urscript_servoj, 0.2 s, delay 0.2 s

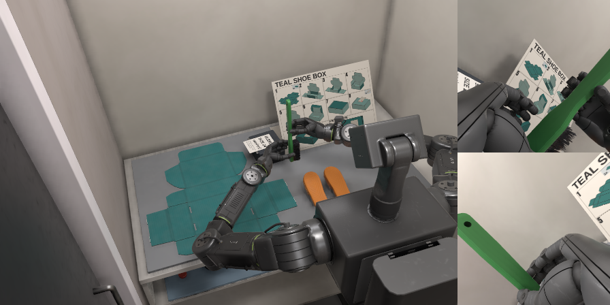R joints 69 41 -78 98 131 0 36, 588 15 265, -4 100 2, 100 4 -5, 14, tips 14 27 104, 17 54 105, 4 53 105, -11 52 102, -23 50 92. L joints 43 39 -55 95 126 -10 19, 582 27 184, 0 -100 -1, -100 0 0, 54, tips 13 -6 104, 18 -72 105, 3 -73 105, -11 -73 102, -23 -74 91. Torso joints 730. Base. Camera -482 440 1203, 73 -13 -67, -26 -96 -9
servoj([1.2010, 0.7078, -1.3682, 1.7029, 2.2803, -0.0011, 0.6288]) # right
rq_move(210) # right
set_thumb([0.014, 0.027, 0.104]) # right
set_index([0.017, 0.054, 0.105]) # right
set_middle([0.004, 0.053, 0.105]) # right
set_ring([-0.011, 0.052, 0.102]) # right
set_little([-0.023, 0.050, 0.092]) # right
servoj([0.7449, 0.6852, -0.9648, 1.6582, 2.2032, -0.1698, 0.3332]) # left
rq_move(84) # left
set_thumb([0.013, -0.006, 0.104]) # left
set_index([0.018, -0.072, 0.105]) # left
set_middle([0.003, -0.073, 0.105]) # left
set_ring([-0.011, -0.073, 0.102]) # left
set_little([-0.023, -0.074, 0.091]) # left
set_torso([0.730])
set_base([0.000, 0.000, 0.0000])

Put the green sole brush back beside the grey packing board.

servoj([1.2022, 0.7079, -1.3695, 1.7032, 2.2806, -0.0003, 0.6291]) # right
rq_move(253) # right
set_thumb([0.015, 0.048, 0.095]) # right
set_index([0.017, 0.040, 0.100]) # right
set_middle([0.003, 0.048, 0.103]) # right
set_ring([-0.010, 0.049, 0.101]) # right
servoj([0.7083, 0.7077, -0.9061, 1.6563, 2.2357, -0.2205, 0.2937]) # left
rq_move(86) # left
set_index([0.018, -0.073, 0.106]) # left
set_little([-0.023, -0.073, 0.092]) # left
set_base([0.000, 0.000, -0.0003])
